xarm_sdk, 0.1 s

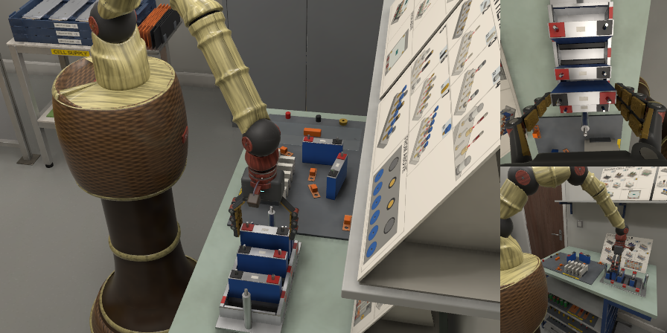R 519 -457 119, 0 0 -100, -100 6 0, 119. Base. Camera 707 -1544 1136, -16 79 -59, 99 16 -4
arm.set_servo_cartesian([519.3, -456.7, 118.8, 179.9, -0.1, -93.5])
arm.set_gripper_position(768)
base.move(0.0, 0.0, 0.0)

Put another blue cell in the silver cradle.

arm.set_servo_cartesian([520.0, -457.1, 104.7, 180.0, -0.1, -93.5])
arm.set_gripper_position(702)
